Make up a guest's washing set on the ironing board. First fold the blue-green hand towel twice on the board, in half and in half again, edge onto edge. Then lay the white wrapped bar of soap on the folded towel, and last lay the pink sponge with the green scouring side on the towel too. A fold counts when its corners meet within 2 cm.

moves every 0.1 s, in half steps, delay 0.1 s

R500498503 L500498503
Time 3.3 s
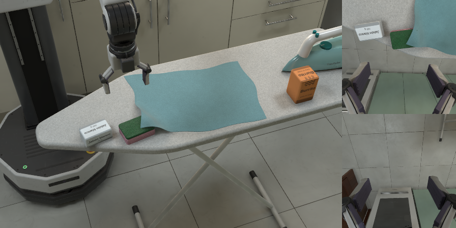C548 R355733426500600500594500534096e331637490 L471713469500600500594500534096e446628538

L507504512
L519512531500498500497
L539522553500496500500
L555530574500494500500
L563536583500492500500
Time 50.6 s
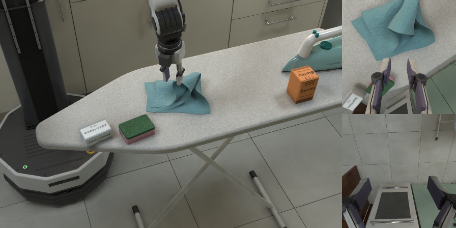C548 R355702426500600500594500534096e331606490 L502729497506599508594497465030e473617541

L498494507489464506500
L498496507491470505500
L498494504492480503500
L498494504496488501500
hold
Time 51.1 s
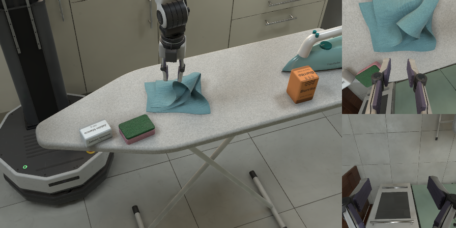C548 R355702426500600500594500534096e331606490 L502729498500600501600500492030e477615545

hold
hold
hold
L501502507496506501505
L507506515492512503516
L514512525487522505500
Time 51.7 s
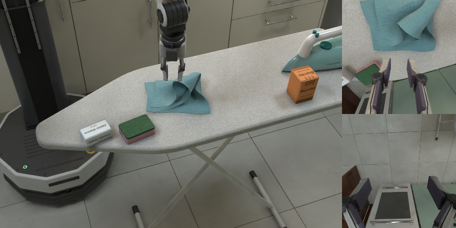C548 R355702426500600500594500534096e331606490 L502728498500600499600500493034e477615546

L519516531484528505511
L522518534479532506500
L522518534479532506511
L522518534479532506500
L520520532481534508512
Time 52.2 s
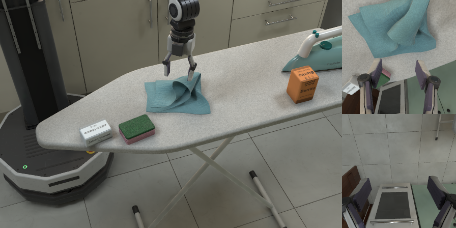C548 R355702426500600500594500534096e331606490 L507733505493599486595502470068e487616556

L518520529481534508500
L517524528479532506506
L511530524484526505500
L509536518490520503500
L503540510
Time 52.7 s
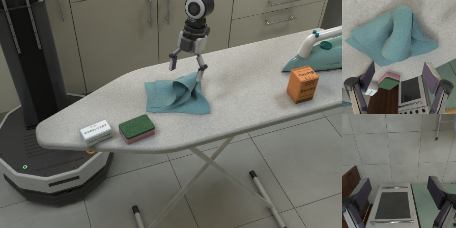C548 R355702426500600500594500534096e331606490 L512739512482595473584501446084e497623565

L498538504497504500500
L496524501
hold
hold
hold
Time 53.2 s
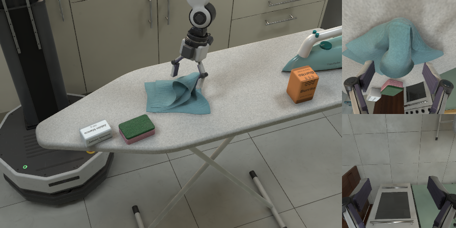C548 R355702426500600500594500534096e331606490 L513747513480594472582500442084e497629563

hold
hold
L497496500
L496496501
L496496501
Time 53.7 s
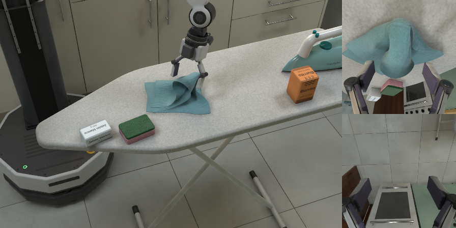C548 R355702426500600500594500534096e331606490 L513747513480594472582500442084e497629563

hold
hold
L496508501500500500497
L494518499500500500490
L494522499
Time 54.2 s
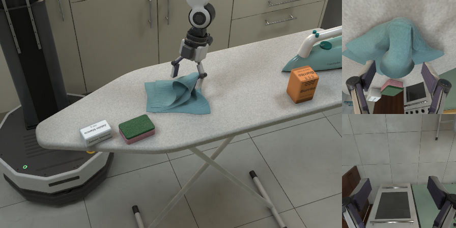C548 R355702427500600500594500534096e331606490 L512748513480594472582500442078e497630563

L496516498499500498479
L496504501
L498494504500500500467
L498488504
L498490504
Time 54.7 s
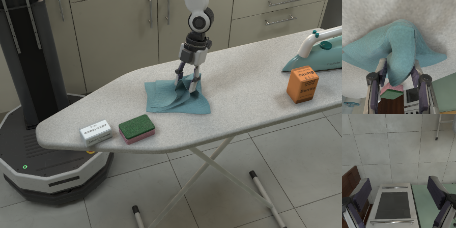C548 R355702426500600500594500534096e331606490 L512750512480594472582500442032e497632561

L497494502500500500497
L498496501500500500490
L498498501500500500504
L498498501499500498490
L497498502
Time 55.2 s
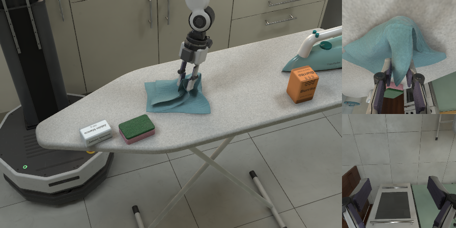C548 R355702426500600500594500534096e331606490 L512750512480594472581500442031e497632562

hold
L497496502500500500494
hold
hold
hold
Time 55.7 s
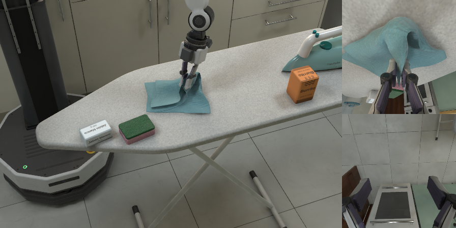C548 R355702426500600500594500534096e331606490 L512750512480594472581500442007e497631562

L497498502500500500495
hold
hold
L498498501
hold
hold
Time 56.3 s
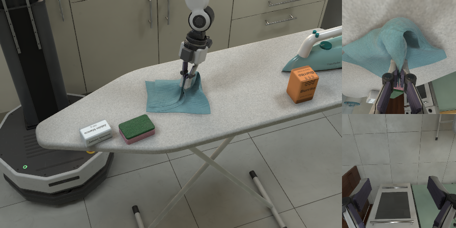C548 R355702426500600500594500534096e331606490 L512750513480594472581500442003e497632562

hold
hold
L500498497503494500500
L505498493505488503500
L513498487509480505500
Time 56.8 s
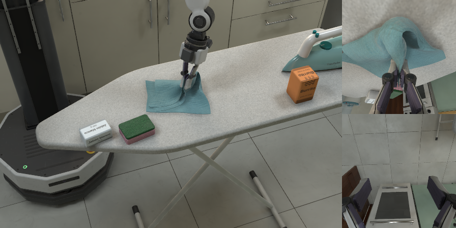C548 R355702426500600500594500534096e331606490 L513750512480594472583501444003e497632562

L519496482511472507500
L522498480512468509500
L522500480512466509500
L522500480511466511500
L522500480511466514500
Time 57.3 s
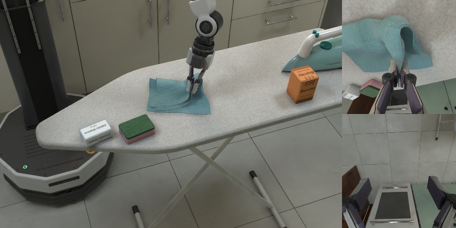C548 R355702426500600500594500534096e331606490 L518750507480595477593512466003e495636557

L522502480510468515500
L521504478511468517500
L518504481510470515500
L515504483508474514500
L509502488506480511500
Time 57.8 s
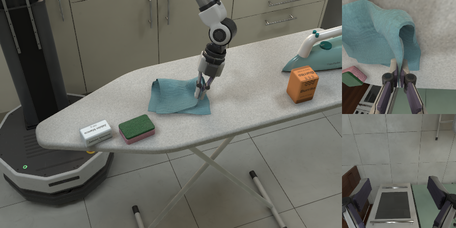C548 R355702426500600500594500534096e331606490 L524751502472594479596527493003e493648553

L504500492502488506500
L499498498500494503500
hold
hold
hold
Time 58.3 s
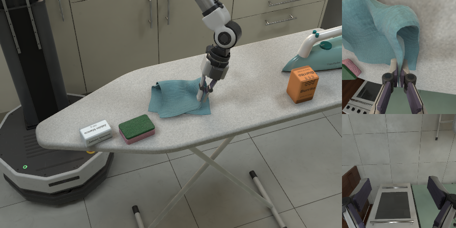C548 R355702426500600500594500534096e331606490 L525752500470593479595531501003e492654553

L491498505500508500500
L485500507500516503500
L476500509499526506500
L471502512498530507500
L474502513498526507500
L480500510499518506500
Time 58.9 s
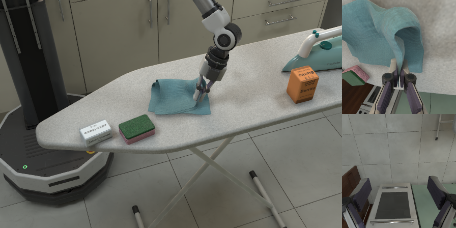C548 R355702426500600500594500534096e331606490 L522753501465592483593534487003e491656552

L488498507500510503500
hold
hold
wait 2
L494498505
hold
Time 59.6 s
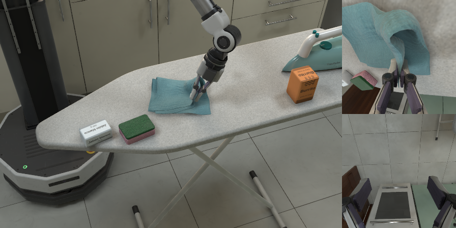C548 R355702426500600500594500534096e331606490 L520753502461591486591536478003e491658552

hold
hold
hold
L498496504501498492515
L504494505502494483535
L517490502503490475500
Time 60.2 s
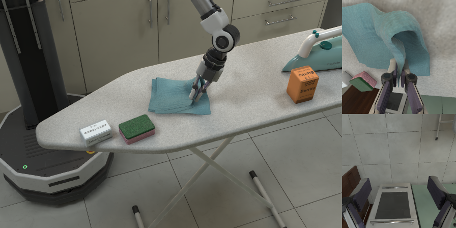C548 R355702426500600500594500534096e331606490 L520753503464592486592533479011e491656552

L530488502503488472527
L535490503505486471500
L535494503506488472500
L521496501504492482500
hold
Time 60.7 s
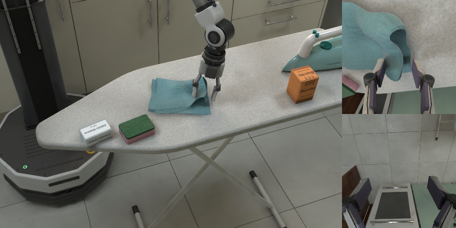C548 R355702426500600500594500534096e331606490 L528752503486598487599512490048e491647552

hold
hold
hold
L504504502503494490503
L514510502508490484500
L516516500509488483500
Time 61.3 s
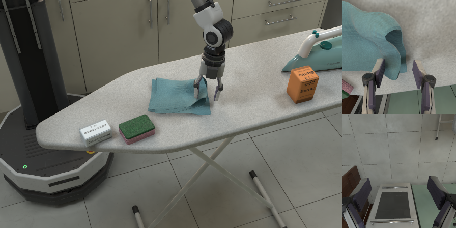C548 R355702426500600500594500534096e331606490 L529753503492599488599507493051e491646551

L513516500509488485500
L507514502
L502506503502498496500
L498486504500506500500
L497464505497512500500
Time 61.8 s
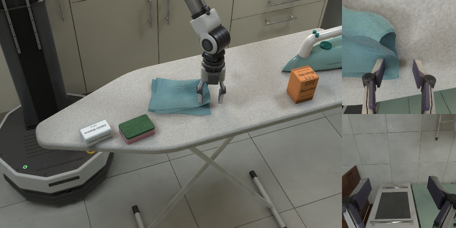C548 R355702426500600500594500534096e331606490 L532756503500600493600500499051e489650549

L497446505497514500500
L497442505496518501500
L492448506496522501500
L489460509497528500504
L487472510498532501500
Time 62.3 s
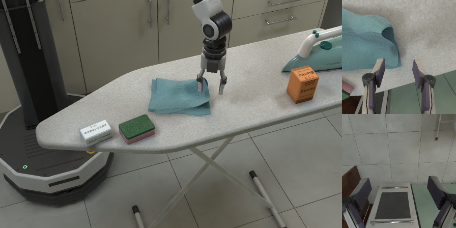C548 R355702426500600500594500534096e331606490 L532745504498599489599500484051e491639552

L486480511498536501508
L484484512498538501500
L483486514498538501511
L483486514498538501500
L484488515498538501506
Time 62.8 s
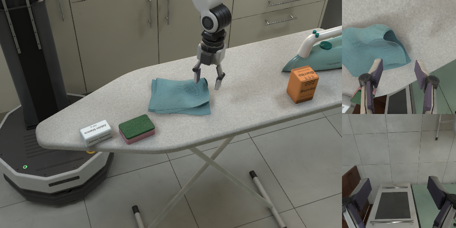C548 R355702426500600500594500534096e331606490 L529741506494599489589500454062e492633555

L484488515498536501500
L484490512498532501500
L487490510498524501500
L492494506500514500500
L495496504500506500500
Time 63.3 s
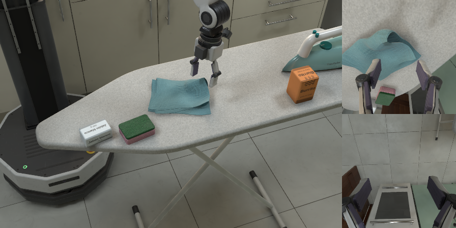C548 R355702426500600500594500534096e331606490 L526739509491599490574500433064e493630557

hold
hold
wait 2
L492498506502494499500
L490498510502486499493
L487498515503476498500
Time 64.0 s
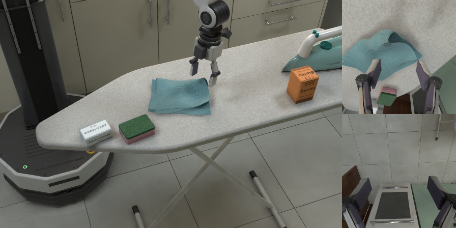C548 R355702426500600500594500534096e331606490 L525740509491599490574500433064e493630557

L484500522505470496488
L483502526508464497500
L483502526509462495495
L484500525509462495500
L481502525509462495494
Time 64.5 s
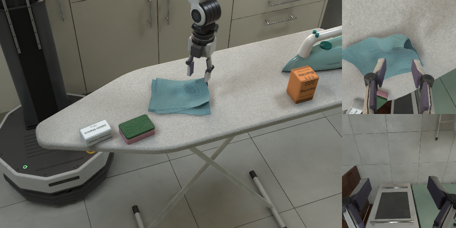C548 R355702426500600500594500534096e331606490 L522740514496600494590501456047e494626559

L481504525508460497500
L483506524508462497500
L486510521506468498500
L488514517506476498500
L490524513
